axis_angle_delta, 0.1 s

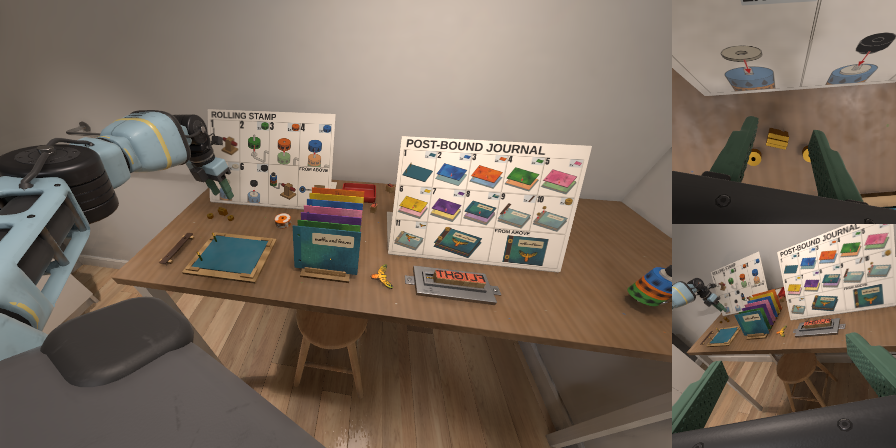R 295 -319 320, 62 73 -28, 71 -68 -21, 110. L 560 671 61, 17 1 -99, 10 -100 0, 48. Base. Head 30 40. Camera 187 43 464, 67 38 -64, 50 -87 0

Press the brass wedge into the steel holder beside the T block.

right position: 0.0 0.0 0.0
left position: 0.0 0.0 0.0; rotation: 1.00 0.09 0.01 0.1
base: 0.0 0.0 0.0
head: -0.1 0.0
